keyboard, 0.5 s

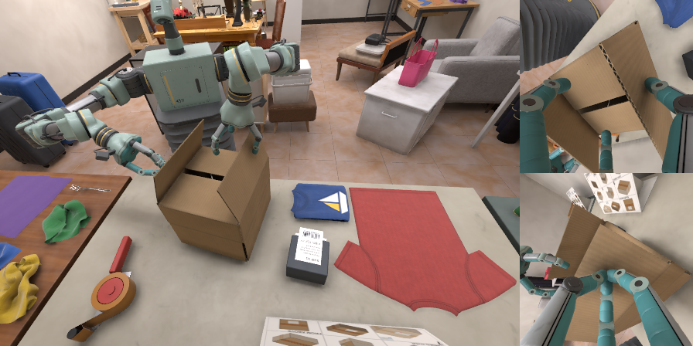R -310 437 474, 84 47 -28, -45 88 15, 0, tips 0 -5 147, 6 4 148, -6 4 146. L -107 425 555, -24 97 7, 92 25 -29, 113, tips 0 67 146, 55 -32 146, -55 -32 147. Base. Camera 1561, -5 71 70, 100 7 0

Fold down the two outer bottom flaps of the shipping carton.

R> d11 f5 s3 j2 L> a7 r1 w2 i2 j5 x17 thumb 0 -1 0
